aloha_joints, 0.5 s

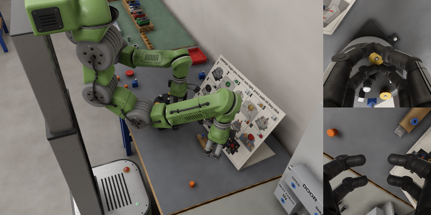R joints 30 -8 48 78 108 162 37, 425 -399 123, 0 0 -100, 76 65 0, 29, tips 18 -23 130, 18 23 131, -18 23 131, -18 -23 130. L joints -44 -13 70 46 133 130 -135, 390 -104 100, 0 0 -100, -67 -74 0, 0, tips 19 1 143, 18 -7 147, -18 -3 144, -18 6 147. Torso joints 814. Base. Camera 8 -968 1012, 24 68 -70, 94 -34 -1
[-0.772, -0.222, 1.225, 0.806, 2.323, 2.268, -2.358, 0.00, 0.019, 0.001, 0.143, 0.018, -0.007, 0.147, -0.018, -0.003, 0.144, -0.018, 0.006, 0.147, 0.528, -0.148, 0.839, 1.359, 1.879, 2.825, 0.643, 0.23, 0.018, -0.023, 0.130, 0.018, 0.023, 0.131, -0.018, 0.023, 0.131, -0.018, -0.023, 0.130, 0.814, 0.000, 0.000, 0.000]

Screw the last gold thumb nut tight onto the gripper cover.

[-0.769, -0.227, 1.247, 0.779, 2.332, 2.256, -2.519, 0.00, 0.018, -0.005, 0.141, 0.018, 0.013, 0.137, -0.018, 0.011, 0.138, -0.018, -0.013, 0.137, 0.528, -0.146, 0.838, 1.359, 1.880, 2.824, 0.644, 0.23, 0.018, -0.023, 0.131, 0.018, 0.023, 0.131, -0.018, 0.023, 0.130, -0.018, -0.022, 0.131, 0.814, 0.000, 0.000, 0.000]
